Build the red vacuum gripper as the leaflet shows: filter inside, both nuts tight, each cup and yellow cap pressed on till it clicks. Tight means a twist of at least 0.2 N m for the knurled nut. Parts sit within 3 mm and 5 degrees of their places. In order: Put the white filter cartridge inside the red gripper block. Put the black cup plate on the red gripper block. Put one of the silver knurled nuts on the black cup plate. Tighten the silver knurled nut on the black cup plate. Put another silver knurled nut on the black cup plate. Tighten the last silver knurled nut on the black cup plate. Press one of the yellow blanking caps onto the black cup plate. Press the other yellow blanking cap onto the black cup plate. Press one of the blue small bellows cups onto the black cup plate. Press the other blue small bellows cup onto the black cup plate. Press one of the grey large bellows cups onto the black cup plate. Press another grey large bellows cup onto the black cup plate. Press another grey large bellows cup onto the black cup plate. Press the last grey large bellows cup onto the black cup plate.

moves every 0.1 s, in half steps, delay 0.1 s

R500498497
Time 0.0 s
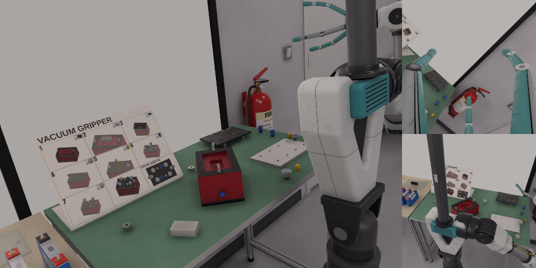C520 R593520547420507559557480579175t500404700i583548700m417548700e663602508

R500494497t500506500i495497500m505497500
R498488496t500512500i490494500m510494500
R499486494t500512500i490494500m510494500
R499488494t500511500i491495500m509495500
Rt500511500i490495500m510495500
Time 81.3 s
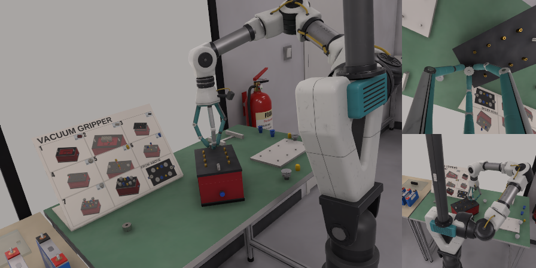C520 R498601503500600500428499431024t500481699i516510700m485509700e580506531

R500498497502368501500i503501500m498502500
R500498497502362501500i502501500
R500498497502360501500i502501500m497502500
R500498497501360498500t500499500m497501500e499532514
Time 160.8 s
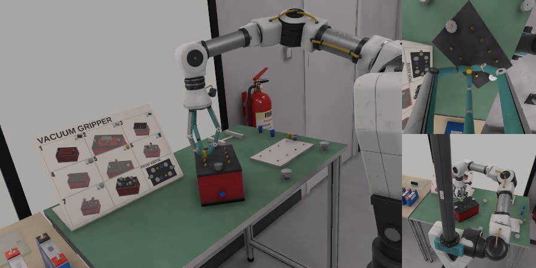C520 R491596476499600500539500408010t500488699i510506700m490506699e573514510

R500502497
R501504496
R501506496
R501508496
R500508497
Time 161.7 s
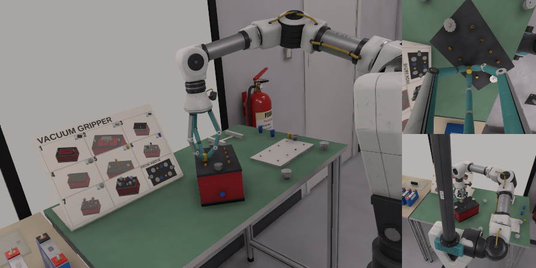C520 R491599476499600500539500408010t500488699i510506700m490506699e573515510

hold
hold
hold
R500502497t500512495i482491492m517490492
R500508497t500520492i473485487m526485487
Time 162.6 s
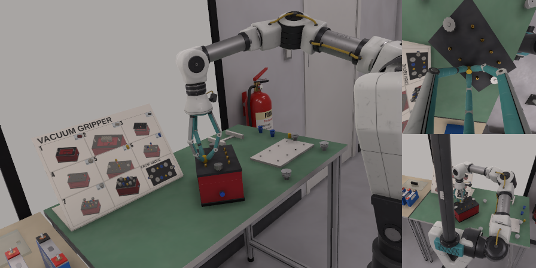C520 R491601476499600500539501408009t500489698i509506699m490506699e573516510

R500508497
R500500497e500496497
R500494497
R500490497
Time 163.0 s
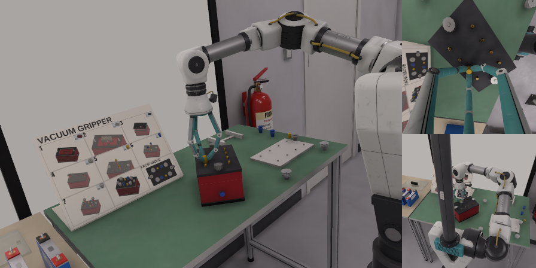C520 R491601476499600500538501408009t500489698i509506699m490506699e572516510

R501490496
hold
hold
R501490496t500511497i485491494m515492494
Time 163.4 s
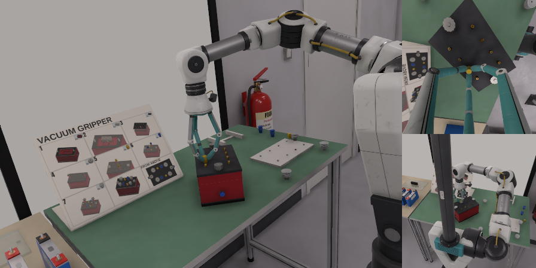C520 R491600476500600500539501408009t500489699i509506699m490505699e573515510

R500486497t500501500i500500501m500500501
R500476497t500499500i501501500m499501500
R501466498t500499499i501501499m499501499
R507452501500500503500t500498499i501500499m499501499
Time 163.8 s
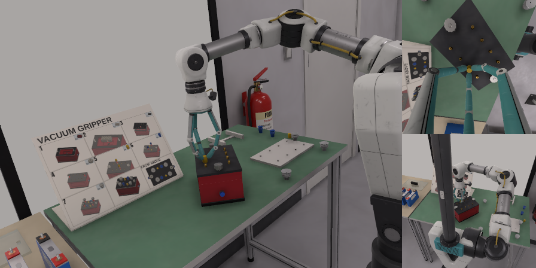C520 R491597476499600500538501408013t500488699i511507700m489506699e573514510

R514444508502500507500t500495500i504502500m496502500
R531448525505502519500t500489501i509505500m491505500
R547460540508504532500t500485501i513507500m487507500
R561478552511506540500t500487500i513507500m487507500
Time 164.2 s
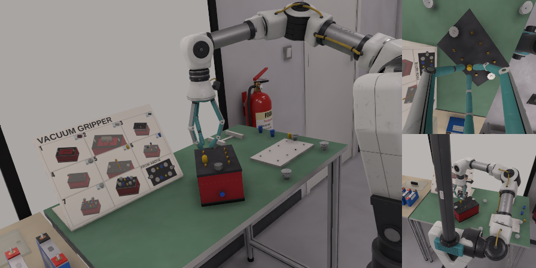C520 R494589479490599503537506407034t500476699i520512699m480512699e582508514

R567494557513506541500t500492500
R575508566511510532500
R582518576508512519500
R588524586505516507500e606508547
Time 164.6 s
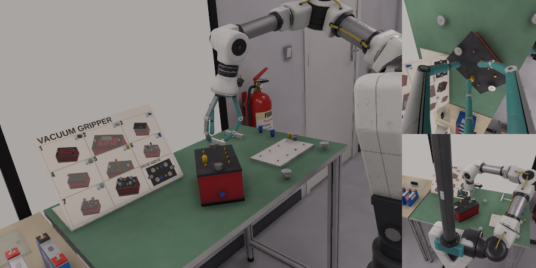C520 R503589489472595510531519407052t500468699i528516699m472516699e599504522

R588528591504516501500e601512540
R590528593503518497500e596514534
R591528594504518495500
R591528594504518495500
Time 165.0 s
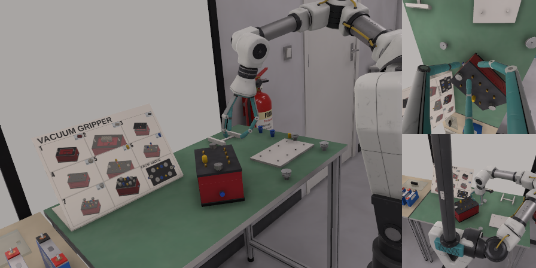C520 R518594505471595514522521405052t500468699i528516699m472516699e616506529

R590528593504518495500
R590528593504518495500
R589528594504518495500e597532516
R589528594504518495500e598532512
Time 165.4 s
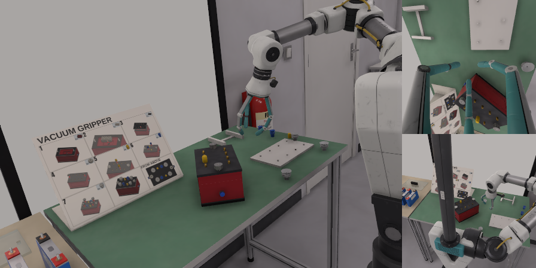C520 R536599523476595519511522403052t500468699i528516699m472516699e637512534

R590526595504518495500e595532507
R590526593504518495500e594536504
R591528594505518497500e592538500
R590528593505518497500e589540497
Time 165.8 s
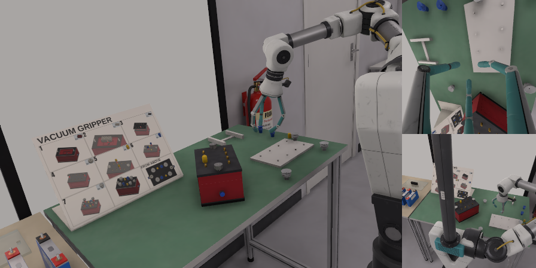C520 R551604539480595523502524403052t500468699i528516699m472516699e652517534

R589526594505518497500
R589526594504518495500e581556495
R589528594502518494500e573562495
R584526590502518494500e563550492
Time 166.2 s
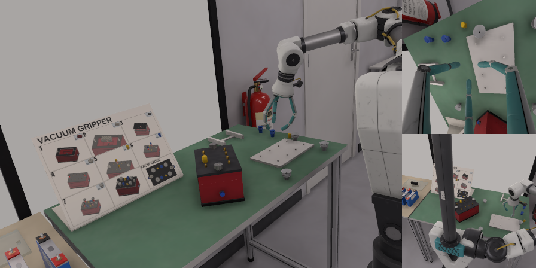C520 R565608554483595526494526404052t500468699i528516699m472516699e663522533

R579524584501514493500
R569520574501510493500
R560516563499508494500
R551514551498506496500
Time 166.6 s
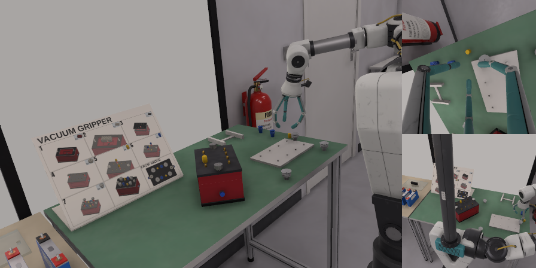C520 R578613568489596527487526404052t500468699i528516699m472516699e672530532

R540510540
R527506524
hold
hold
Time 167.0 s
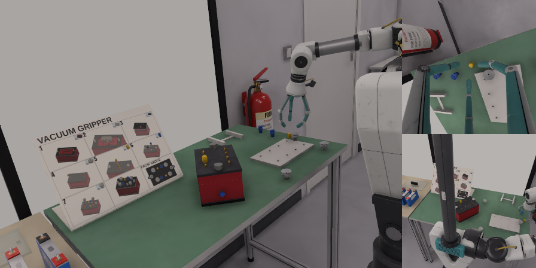C520 R585615574490596526486525404052t500468699i528516699m472516699e677533531

hold
hold
R494504501493500497500t500505500i495497500m505498500
R492514504482500493500t500510500i491495500m509495500
R488522508475500490500t500505499i493496499m507496499
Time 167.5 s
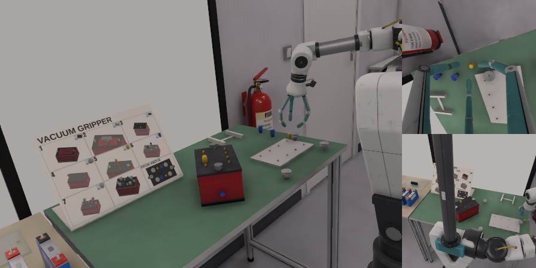C520 R585615574491596526486524404050t500469699i527516699m473516699e676533531

R490530510473498489500t500501500i499500500m501500500
R491532508473498489500t500502500i498499500m502499500
R492534507475500490500t500509498i490494497m510494497
R493534505479500494500t500501500i499499500m501499500e453510516
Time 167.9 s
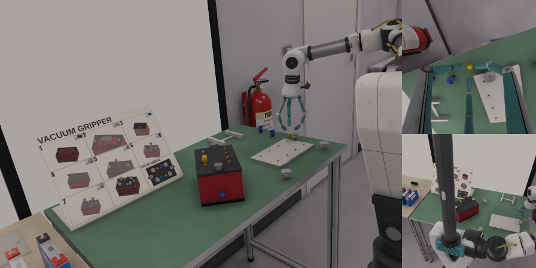C520 R584620575497599511487510401037t500475699i521512699m479513699e668533534

R496532502485500496500t500502500i497498500m503498500e468508511
R500524500t500498502i504502502m496502502
R500518497497500497500i502501501
hold
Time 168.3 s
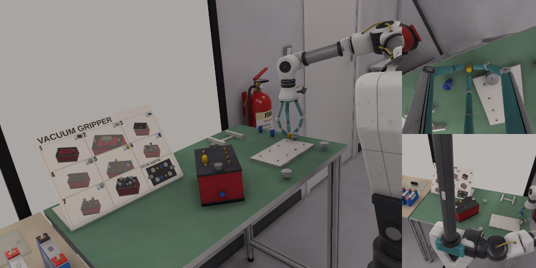C520 R583626576500600500488500401026t500479699i517509699m483510699e662534536

hold
R500498497
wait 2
Rt500506500i496498500m504498500
hold
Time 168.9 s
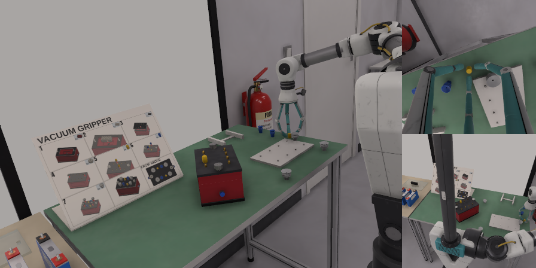C520 R583628576501600500488500401030t500479700i519511700m481511699e661534537

Rt500506500i495498500m504498500
Rt500506500i496498500m504498500
Rt500506500i496497500m504498500
Rt500506500i496497500m504498500
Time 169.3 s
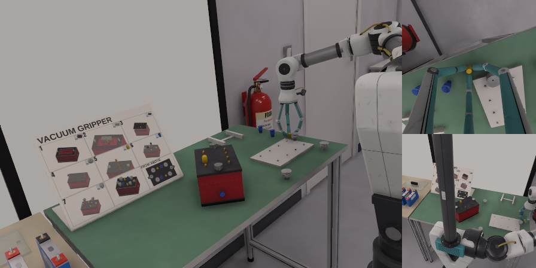C520 R583628576500600500487500401015t500488700i513508700m487508699e661534537

Rt500501500i500499500m500499500
Rt500505498i494497498m505497498
Rt500509496i489494495m510494496
Rt500512495i485492494m514492494
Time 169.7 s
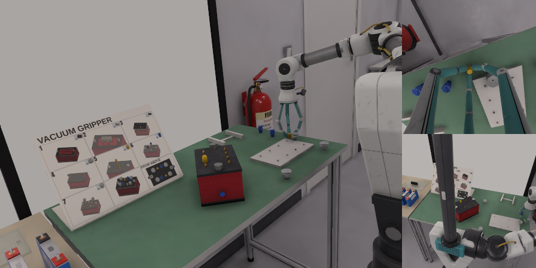C520 R583628576500600500487500401013t500490700i512507700m488507700e661534537

R500490497
R500476497m514492494
R498454493506500502500t500509497
R496436486515498507500
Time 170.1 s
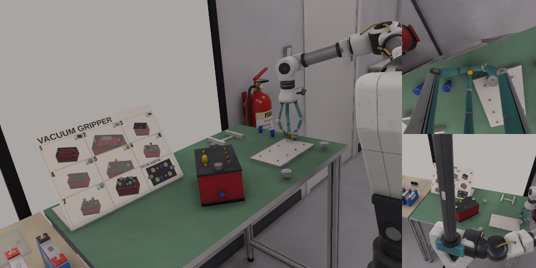C520 R583626576500600500487500401010t500492699i511507699m489507699e662533536

R492426475527496511500
R485426465536496516500
R472430449537494517500
R459436433535490518500
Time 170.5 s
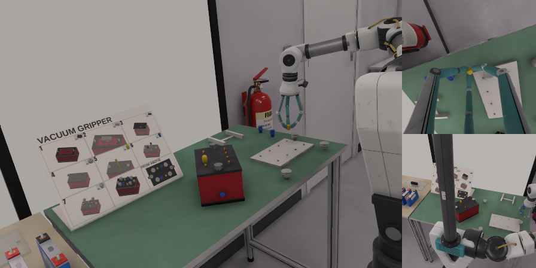C520 R581614573494599515489515402010t500492699i511507699m489507699e670530533

R443444418526486513500e509478492
R430454405514482508500e479470501
R419464396503480505500e455466508
R416472391497480503500e440468511
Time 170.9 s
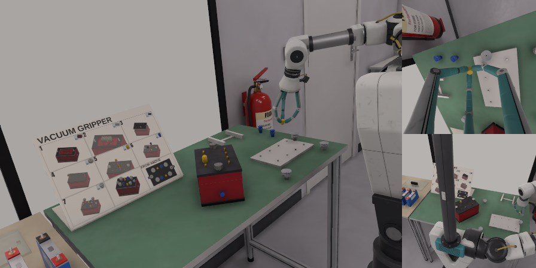C520 R571606561485595528495528404010t500492699i511507699m489507699e668525533

R415476388496480502500e433466510
R415478388496480502500
R412478389496480502500
R414480390496480502500
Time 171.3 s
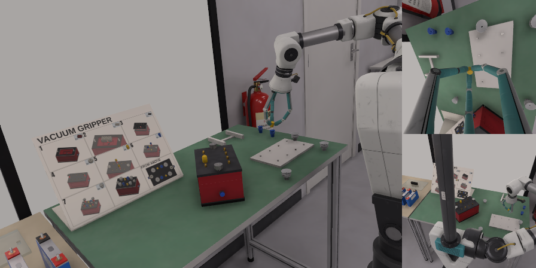C520 R556602543481595525506526404010t500492699i511507699m489507699e655519534

R414480390495480503500e415470501
R414480390495480503500
R415478388495480503500t500508497i486493494m515493494
R415478388497480503500
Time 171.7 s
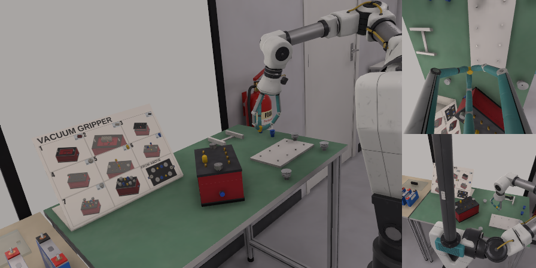C520 R541599526477595520516524404010t500492699i511507699m489507699e639513534

R414480390496478502500e403478486
R414480390494480501500e398478480
R415478396489480491500
R418480404486482479500
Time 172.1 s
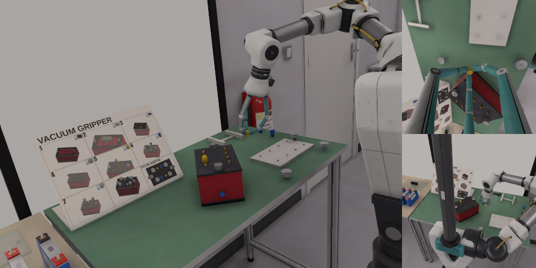C520 R526596508475596515527522406010t500492699i511507699m489507699e621509531

R421482413482486468500
R424486419482490462500
R432490425484492466500
R444498432489494476500
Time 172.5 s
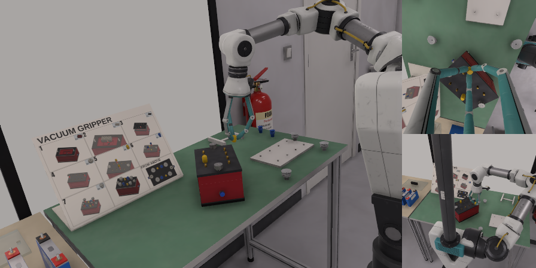C520 R514593493492600504537507407010t500492699i511507699m489507699e598510525

R462508449493498487500i486494494
R480518471
R493518487
R499514494
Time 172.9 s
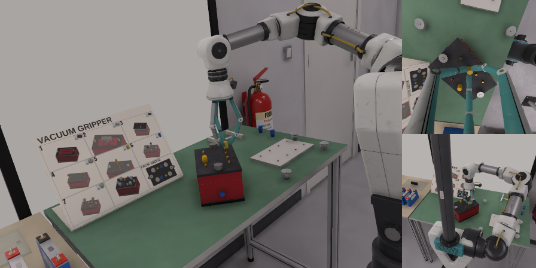C520 R508595486500600500539500408010t500492699i510507699m489507699e589511521

hold
R500500497502500501500
hold
hold
